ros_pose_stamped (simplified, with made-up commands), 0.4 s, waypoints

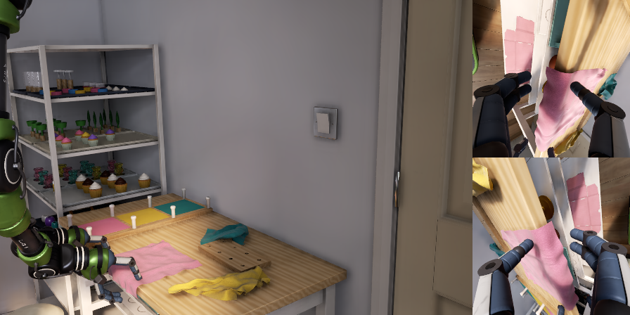R 322 -185 780, 64 -4 -76, -74 23 -64, 57, tips 0 -37 145, 12 37 146, -12 37 146. L 323 8 777, 64 0 -77, 76 10 64, 61, tips 0 39 145, 12 -39 146, -12 -39 146. Base. Camera -134 -1303 1383, 59 78 -21, 80 -60 -3
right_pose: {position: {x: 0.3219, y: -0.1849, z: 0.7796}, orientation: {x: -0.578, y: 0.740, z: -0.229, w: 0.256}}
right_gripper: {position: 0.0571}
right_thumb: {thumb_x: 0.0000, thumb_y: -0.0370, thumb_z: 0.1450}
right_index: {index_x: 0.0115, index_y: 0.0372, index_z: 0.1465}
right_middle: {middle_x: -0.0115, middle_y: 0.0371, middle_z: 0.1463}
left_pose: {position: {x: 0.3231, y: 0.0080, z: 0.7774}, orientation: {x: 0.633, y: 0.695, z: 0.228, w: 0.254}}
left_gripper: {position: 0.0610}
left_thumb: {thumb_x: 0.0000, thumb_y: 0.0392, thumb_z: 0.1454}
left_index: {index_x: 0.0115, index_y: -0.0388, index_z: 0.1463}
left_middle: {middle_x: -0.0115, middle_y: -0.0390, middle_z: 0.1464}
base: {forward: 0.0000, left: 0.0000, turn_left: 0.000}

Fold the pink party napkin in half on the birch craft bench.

right_pose: {position: {x: 0.3219, y: -0.1835, z: 0.7736}, orientation: {x: -0.578, y: 0.740, z: -0.229, w: 0.255}}
right_gripper: {position: 0.0602}
right_thumb: {thumb_x: 0.0000, thumb_y: -0.0396, thumb_z: 0.1449}
right_index: {index_x: 0.0115, index_y: 0.0381, index_z: 0.1464}
right_middle: {middle_x: -0.0115, middle_y: 0.0380, middle_z: 0.1462}
left_pose: {position: {x: 0.3233, y: 0.0081, z: 0.7716}, orientation: {x: 0.633, y: 0.695, z: 0.228, w: 0.254}}
left_gripper: {position: 0.0603}
left_thumb: {thumb_x: 0.0000, thumb_y: 0.0394, thumb_z: 0.1458}
left_index: {index_x: 0.0115, index_y: -0.0378, index_z: 0.1463}
left_middle: {middle_x: -0.0115, middle_y: -0.0380, middle_z: 0.1464}
base: {forward: -0.0001, left: 0.0000, turn_left: 0.000}
